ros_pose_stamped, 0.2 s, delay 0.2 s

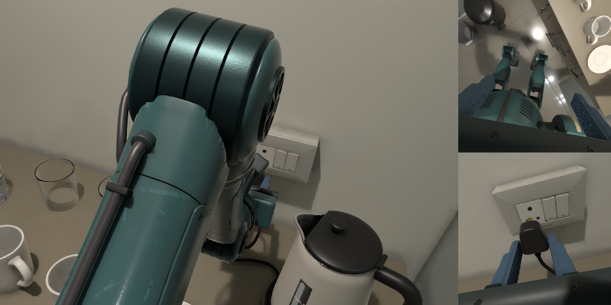R 446 -625 190, 67 -68 -30, -71 -70 0, 37. L 284 -53 459, 0 0 -100, 0 -100 0, 110. Camera 13 -308 640, 69 -41 -59, -46 -89 9
right_pose: {position: {x: 0.4461, y: -0.6251, z: 0.1897}, orientation: {x: 0.743, y: -0.311, z: 0.547, w: 0.228}}
right_gripper: {position: 0.0373}
left_pose: {position: {x: 0.2839, y: -0.0532, z: 0.4588}, orientation: {x: 1.000, y: 0.001, z: 0.000, w: 0.001}}
left_gripper: {position: 0.1100}

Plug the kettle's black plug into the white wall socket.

right_pose: {position: {x: 0.4641, y: -0.6436, z: 0.1871}, orientation: {x: 0.743, y: -0.311, z: 0.547, w: 0.228}}
right_gripper: {position: 0.0001}
left_pose: {position: {x: 0.2837, y: -0.0531, z: 0.4589}, orientation: {x: 1.000, y: 0.001, z: 0.000, w: 0.001}}
